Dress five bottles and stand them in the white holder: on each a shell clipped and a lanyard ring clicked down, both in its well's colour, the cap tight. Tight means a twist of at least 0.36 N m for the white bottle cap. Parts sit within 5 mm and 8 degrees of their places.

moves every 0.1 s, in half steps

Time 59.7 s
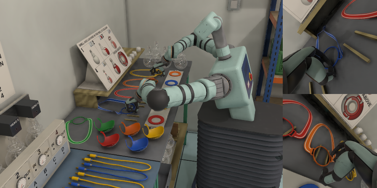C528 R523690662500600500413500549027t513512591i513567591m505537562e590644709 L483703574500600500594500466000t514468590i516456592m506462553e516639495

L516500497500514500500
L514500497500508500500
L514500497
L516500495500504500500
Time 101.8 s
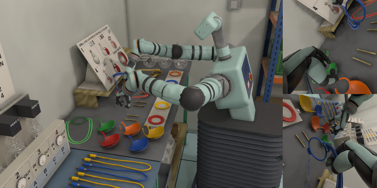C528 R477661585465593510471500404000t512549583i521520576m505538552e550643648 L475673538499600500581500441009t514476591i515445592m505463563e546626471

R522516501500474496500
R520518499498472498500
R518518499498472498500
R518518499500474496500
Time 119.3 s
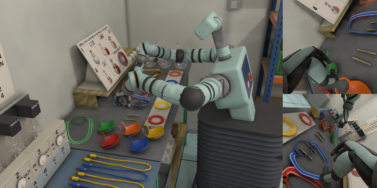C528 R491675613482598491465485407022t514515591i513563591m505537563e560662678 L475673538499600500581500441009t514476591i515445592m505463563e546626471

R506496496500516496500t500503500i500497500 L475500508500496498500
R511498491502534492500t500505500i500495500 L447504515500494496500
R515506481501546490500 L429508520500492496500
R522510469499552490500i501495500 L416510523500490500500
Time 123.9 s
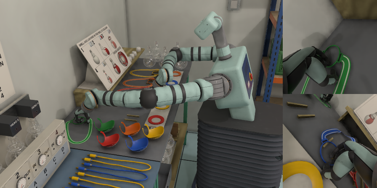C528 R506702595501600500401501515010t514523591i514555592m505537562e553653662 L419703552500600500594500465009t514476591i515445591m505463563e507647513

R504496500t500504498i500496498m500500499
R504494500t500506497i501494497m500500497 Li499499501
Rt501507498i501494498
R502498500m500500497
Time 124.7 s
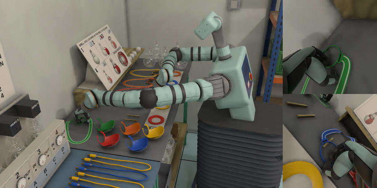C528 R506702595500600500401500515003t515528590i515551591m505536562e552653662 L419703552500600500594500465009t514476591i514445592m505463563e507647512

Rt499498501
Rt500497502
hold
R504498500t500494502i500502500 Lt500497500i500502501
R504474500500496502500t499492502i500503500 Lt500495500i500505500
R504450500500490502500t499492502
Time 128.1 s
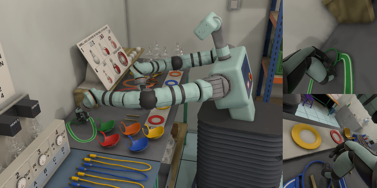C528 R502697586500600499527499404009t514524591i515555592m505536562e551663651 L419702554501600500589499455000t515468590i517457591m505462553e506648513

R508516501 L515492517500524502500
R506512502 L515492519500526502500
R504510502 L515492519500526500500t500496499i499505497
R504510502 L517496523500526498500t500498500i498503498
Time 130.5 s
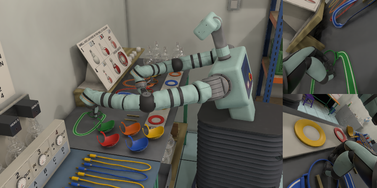C528 R503703586500600499527499404001t515528591i515548592m505536562e552666651 L435701564500600501513501401000t515466590i516458591m505462552e505654517

Rt500503500i501495500 L518496493498532500500
Rt500504499i500495499 L520496493498530500500
Rt500504499 L522496495500530500500i500505497e496514538
Rt500504499 L524496494500530500500t501493497e496514540
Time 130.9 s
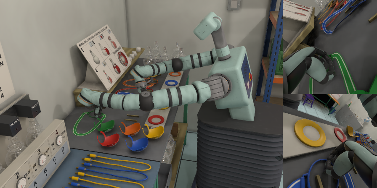C528 R503703586500600499527499404000t514531591i516544592m505536562e552666651 L439701563500600501489501401000t515466590i518459591m505462552e504656523

Rt500501499 L526498494498530500500e496506538
Rt501503498i501496497m500500498 L526496496498532500500e497500540
Rt501505497i501494496m500500497 L528496494498532500500e496502530
L530496494498530500500e499504516
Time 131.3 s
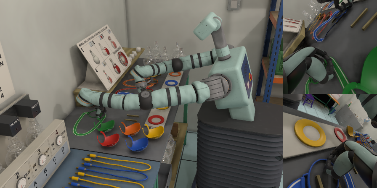C528 R503703586500600499527499404000t515532590i516543591m505537560e552666651 L443701561500600500465500406000t515466591i518459591m505462552e504657527

Ri501494497m500500497 L534496494500530500500e501504508
Rm500500497 L536494494500530500500e500504504
L536496494500530500500e498504502
Rm500500497 L532496496500528498500e500506506
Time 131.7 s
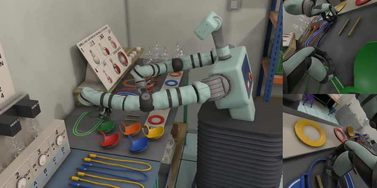C528 R503703586500600499527499404000t515532590i516542591m505537557e552666651 L449701560500600500445500417000t515466591i518459591m505462552e504658525

L520496497500518500500e497502512
Le499500514
Rm500500498
L508496501
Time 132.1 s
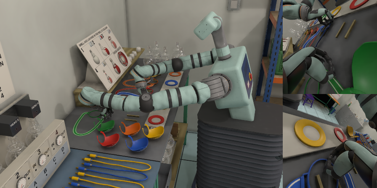C528 R503703586500600499527499404000t515532590i516542591m505537555e552666651 L450701560500600500440500420000t515466591i518459591m505462552e505659525

hold
Rm500501499
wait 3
L508494501
hold
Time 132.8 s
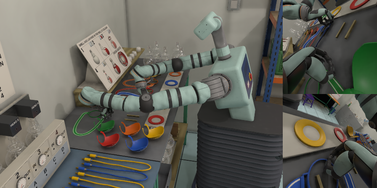C528 R503703586500600499527499404000t515532590i516542591m506538553e552666651 L451701560500600500440500420000t515466591i518459591m505462552e505659524

hold
hold
R504494502 L506482500t500495497i499504497m500501501
R504490502 L506468502500498500500t500501499i499499499m500501504
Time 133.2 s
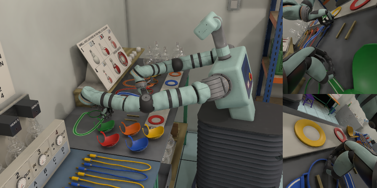C528 R503702586500600499527499404000t515532590i516542591m506538553e552666651 L451700560500600500440500420000t515466590i518458591m505462552e505659524

R504488500 L502470504500488500500t500508501i498491500m500500506
R504488500 L496478506500478500500t500510501i498487500m500501509
R504488500 L488486507500464500500t500508500i498489501
R502490502 L483492511500452500500
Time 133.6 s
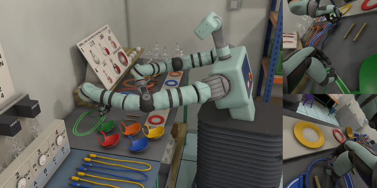C528 R503700586500600499527499404000t515532590i516542591m506538553e552665651 L448695561500600500455500411006t514474591i515447591m505463561e505657521

R502490502 L481494511500448500500
R504490500 L479494511500448500500
R504492500 L479494513502448502500
L479494513502446502500
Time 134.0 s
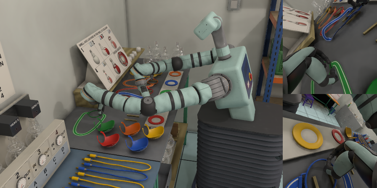C528 R503699586500600499527499404000t515532590i516542591m506538553e552664651 L443695564501600500493500400008t514476590i515445592m505464562e506659515

R504496502 L479496513500446500500
L479494511500448502500e503496484
L481494513500448502500e503494486
Rt501506498 L481494511502450502500e500496494
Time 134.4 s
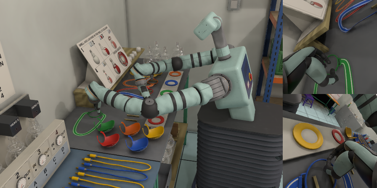C528 R503699586500600499527499404000t515532590i516542591m506538553e552664651 L438694566501600499534499406009t514476590i515445592m505464562e508658510

L490496507502470502500e500498500
hold
hold
hold
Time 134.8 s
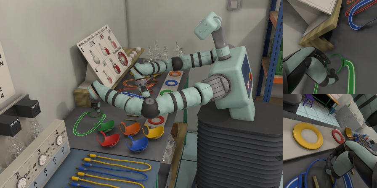C528 R503699586500600499527499404000t515532590i516542592m506538553e552664651 L436694567500600500546500411009t514476590i515445592m505464562e508657509

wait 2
L502496500
hold
L502496500
hold
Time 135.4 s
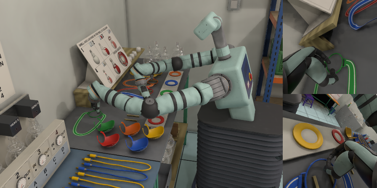C528 R503699586500600499527499404000t515532590i516542592m506538553e552664651 L436694567500600500546500411009t514476590i515445592m505464562e508657509

hold
R498494500 L502508500
R494490502 L502520498500502500500
R492490501500498500500 L500524498500504500500
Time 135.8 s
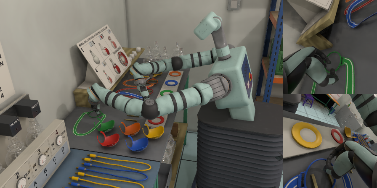C528 R502698586500600499527499404000t515533590i516542592m506538553e551663650 L435697567500600500545500411009t514476590i515445592m505464562e508659510

R490494501500494500500 L500520498500504500500
R488496503500490500500 L502516498
R486496503500488500500 L504514500
R486498503500486500500 L504510500
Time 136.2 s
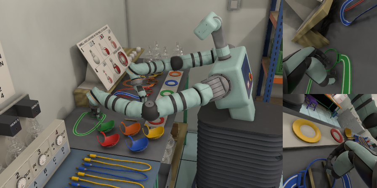C528 R498698586501600499535499406000t515533590i516542592m506538553e550660643 L435702566501600501544500410009t514476590i515445592m505464562e508661511

R488498503500486502500 L502506500
R496500502502492502500
R502504502e499488480 L504498500498502500500
R504506502e499492490
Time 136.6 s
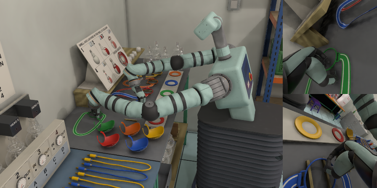C528 R496699586500600500540500408000t515533590i516542592m506538553e550656636 L435703566501600500543500410008t514476590i515446591m505464562e508662511

R504506502e501496492
hold
R506498502 Li500499501
hold
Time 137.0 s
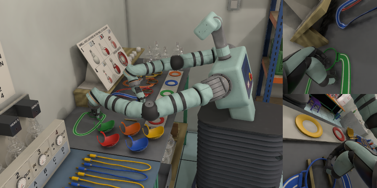C528 R496700586500600500539500408000t515533590i516542592m506538553e550656636 L435703566501600500543500410008t514476590i515446591m505464562e508662511

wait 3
Li499499501
R508496502
Ri501494496
hold
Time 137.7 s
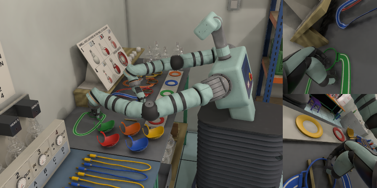C528 R496700586500600500540500408000t515533590i516542592m506538553e550656637 L435703566501600500543500410009t514476590i515445591m505464562e508662511

hold
R506498502t501503499i501497498 Lt500495500i500504501
R504500502t499500500i499500500
Rt500499500i500501500 Li500505500
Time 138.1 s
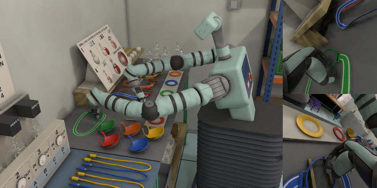C528 R496701587500600500539500408000t514533590i516543592m506538553e550656636 L435703566501600500543500410003t514472590i515448592m505464562e508662511

Rt500498500i500502500 Li500505500
Rt500497500i500502500 Li500505500
Rt500497500i499503500 Lt500499500i500504500
Rt500491501i499510500m500499504 Lt500498500i500504500
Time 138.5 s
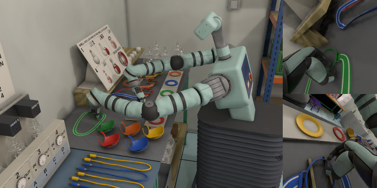C528 R496701587500600500539500408000t514530590i516546592m506538553e550656636 L435703566501600500543500410000t514471590i516453591m505464562e508662511

R506496502t499488501i498514499m500499506 Lt500497500i500504500
R506492502t500491501m500499506 Lt500496500i500504500
R506486502t500496500m500500505 Lt500496500
R506478502m500500504 Lt500501500i500500501
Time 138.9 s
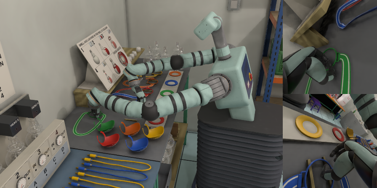C528 R496699587500600500540500408015t514520591i514559591m506536560e550656637 L435703566501600500543500410000t514468591i516456592m505464562e508662511

R506472500t500500499 Lt501499499i501502499m500500499
R506468500 Lt501496497i501504497m500500497
R506464502 Lt501494497i501505497
R506460502 Lm500500497
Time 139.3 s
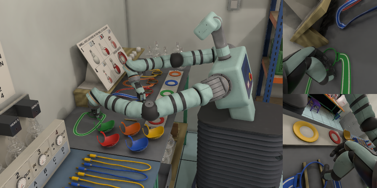C528 R496692587500600500539500408015t514520590i514559591m506536562e550653637 L435703566501600500543500410000t515468590i516456591m506464560e508662511

R506460500 Li501505497m500500497
R506474500
Lm500500497
hold
hold
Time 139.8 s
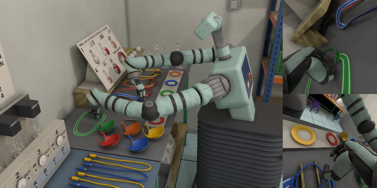C528 R496688587500600500540500408015t514520590i514559591m506536562e550650637 L435703566501600500543500410000t515468590i517456591m506463557e508662511

R506470504500504500500 L504494498500508502500m500500498
R505446510500512498500 L504492496500518502500
R506450532500528496500 L506492496500524500500
R508464561502542496500 L506494496500524500500i500506497m500499498
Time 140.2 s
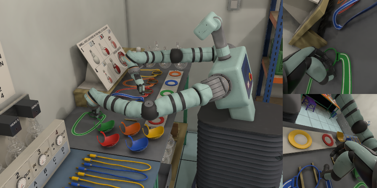C528 R496680589502600500529500404015t514520590i514559591m506536562e550647644 L435703565500600500532500405000t515467590i517456591m506463554e507662514

R510476589502550496500 L506496496500524500500
R516484603500556496500 L506496496500524500500
R525492610500558496500 L508496497500524500500
R531496610500556496500 L510496495500526500500
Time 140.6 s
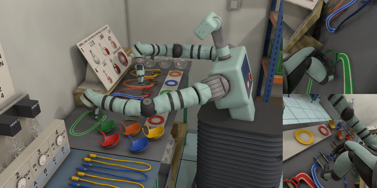C528 R499677611504600501488501401015t514520590i514559591m506536562e556650673 L436703564500600500514500401000t515468590i516456592m506462553e506661519

R538496605500556496500 L514494493500526500500
R544494601500558496500 L518496495498524500500
R552494597500558498500 L520496495498524502500
R558492594500556498500e589478584 L522496495500524500500
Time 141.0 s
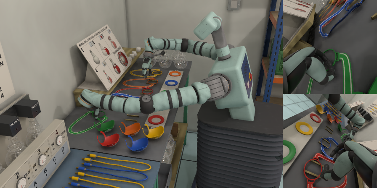C528 R508676633505600499446502416015t514520590i514559591m506536562e573649697 L438703563500600500494500400000t515468590i516456592m506462553e505660523

R563490588500556498500 L522496493500524500500
R567490580500554498500 L520496493500524500500
R568488572500550498500 L522496493500524500500
R564486568502546500500 L526496496498524500500
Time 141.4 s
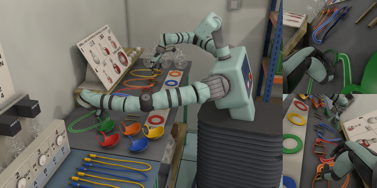C528 R522674651504600497417502445015t514520590i514559591m506536562e595642712 L442702562500600501475501403000t515468590i516456592m506462553e504660526

R558488560502542500500 L526498494498524500500
R551490551502536500500 L528498494500524500500
R543490543504532502500 L528498494500524500500
R536490534504528502500 L526496494500526500500
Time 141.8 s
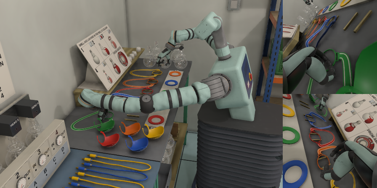C528 R533672663501600498404501471015t514520590i514559591m506536562e613636716 L447703561500600500457500410000t515468590i516457592m506462553e505661524

R525494524504522502500 L528496494500526500500
R515496515504516502500 L526496496500522500500
R508496506502510502500 L516498495500512500500
hold
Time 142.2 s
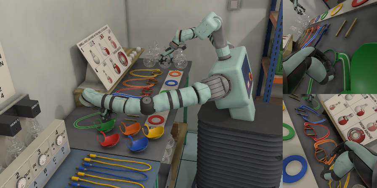C528 R537672667499600499401499484015t514520590i514559591m506536562e619634716 L451702560500600500444500417000t515468590i516456592m506462553e505662523

hold
hold
hold
hold
R500498498 L504496500500502500500
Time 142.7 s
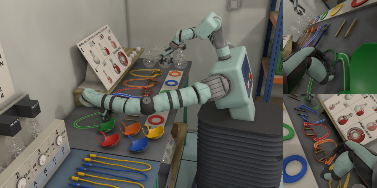C528 R536672667499600500401499484015t514520590i514559591m506536562e619634716 L451703560500600500444500417000t515468590i516456592m506462553e505662523

hold
R500498498
hold
hold
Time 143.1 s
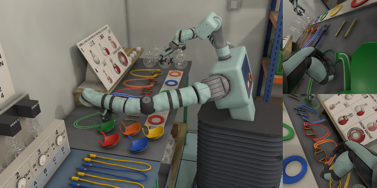C528 R536672666499600500401499484015t514520590i514559591m506536562e618634716 L451703560500600500443500418000t515468590i516456592m506462553e505662524

L506494498t500496498i501505496
Lt500498500i500502499
Lt500501500i500499500
hold
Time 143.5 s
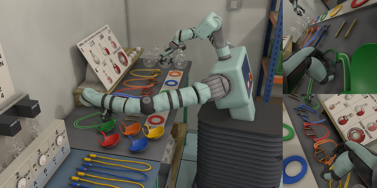C528 R536672666499600500401499484015t514520590i514559591m506536562e618634716 L451702560500600500443500418000t515468591i516456592m506462553e505662523

Lt500503500i500498500
L504494500t500505500i499494500m500500502
L504490500t500509501i499490500m500500505
L504484498t500506500m500502506
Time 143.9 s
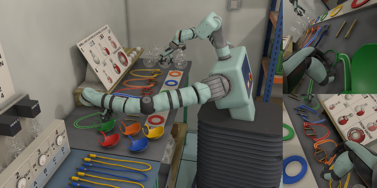C528 R536672666499600500401499484015t514520590i514559591m506536562e618634716 L451702560500600500443500418001t515471590i515453592m506463554e505661523

L504474498m500501506
L504468500500496500500m500500505
L506466498498486500500
L508466499498474500500
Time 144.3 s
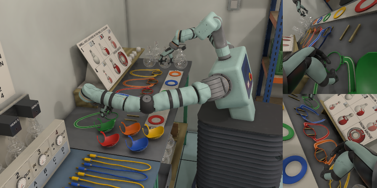C528 R536672666499600500401499484015t514520590i514559591m506536562e618634716 L451696560500600499447499415009t515476591i515446592m506463561e505659521

L512472497496458502500e514498441
L518482495492446501500
R502496500502500500500 L528490498490440503500m500500501
L534494504490436505500
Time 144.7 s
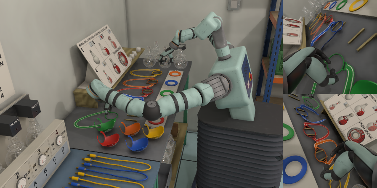C528 R536672666499600500401499484015t514520590i514559591m506536562e618634716 L455692559500600492483492402009t515476591i515446592m506463562e510659504

L535496510492434505500
L533498516492434507500
L529502520493436510500
L523502523497436510500
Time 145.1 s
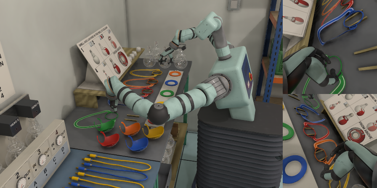C528 R536672667499600500401499484015t514520590i514559591m506536562e618634716 L461692562499599485533486407009t515476591i515446592m506463563e516655493

L517502521501434510500
L513502517503434510500
L509502515505436508500
L505502510507436508500
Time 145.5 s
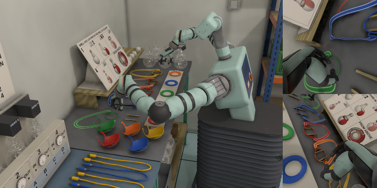C528 R536672667499600500401499484015t514520590i514559591m506536562e618634716 L464694566500599486575491435009t515476591i515446592m506463563e517652492

L501500508510438507500
L500500504510442505500
L502500502510448505500
L502498500510452505500
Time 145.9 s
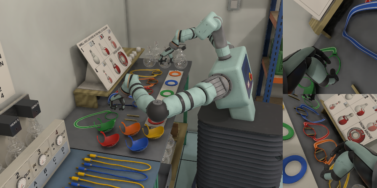C528 R536672667499600500401499484015t514520590i514559591m506536562e618634716 L464694568500600493596498473009t515476591i515446592m506463563e515652495

L502498500508460502500
L500496500508466501500
L500498498506472500500
L502498498506478500500
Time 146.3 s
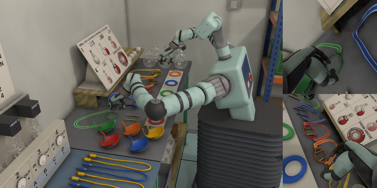C528 R536672667499600500401499484015t514520590i514559591m506536562e618634716 L463694568500600499600500500009t515476591i515446592m506463563e513653497

L502496500504488500500
hold
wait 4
L502498498
hold
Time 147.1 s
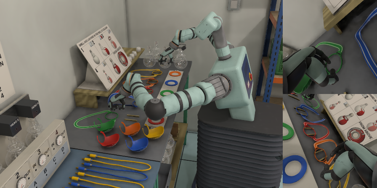C528 R536672667499600500401499484015t514520590i514559591m506536562e618634716 L463695568500600500600500506009t515476591i515446592m506463563e513653498

hold
L502514498500488500500
L502528498500480500500
L502530498500482502500
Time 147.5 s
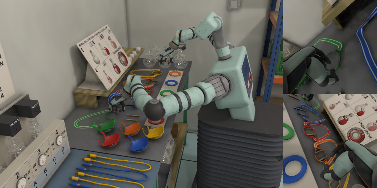C528 R536672667499600500401499484015t514520590i514559591m506536562e618634716 L463699568500600500599500515009t515476591i515446592m506463563e512654499

L502526498500486502500
L502518500500492500500
L502510500
L502504498
